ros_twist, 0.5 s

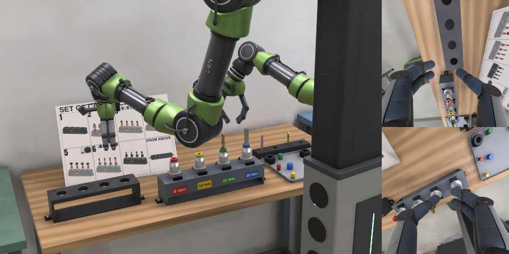R 513 -74 1056, -2 -2 -100, -50 -86 3, 21, tips 0 -20 146, 12 18 147, -12 18 146. L 559 368 1057, -1 0 -100, 92 -39 0, 41, tips 0 29 145, 12 -28 147, -12 -29 147. Base. Camera -957 954 1690, 81 -47 -35, -51 -86 -3

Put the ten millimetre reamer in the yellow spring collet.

right_twist: {linear: {x: 0.098, y: -0.196, z: -0.056}, angular: {x: 0.03, y: -0.01, z: 0.17}}
right_gripper: {position: 0.021}
right_thumb: {thumb_x: 0.000, thumb_y: 0.000, thumb_z: 0.000}
right_index: {index_x: 0.000, index_y: 0.000, index_z: 0.000}
right_middle: {middle_x: 0.000, middle_y: 0.000, middle_z: 0.000}
left_twist: {linear: {x: 0.000, y: 0.000, z: 0.000}, angular: {x: 0.00, y: 0.00, z: 0.00}}
left_gripper: {position: 0.041}
left_thumb: {thumb_x: 0.000, thumb_y: 0.000, thumb_z: 0.000}
left_index: {index_x: 0.000, index_y: 0.000, index_z: 0.000}
left_middle: {middle_x: 0.000, middle_y: 0.000, middle_z: 0.000}
cmd_vel: {linear: {x: 0.000, y: 0.000}, angular: {z: 0.000}}
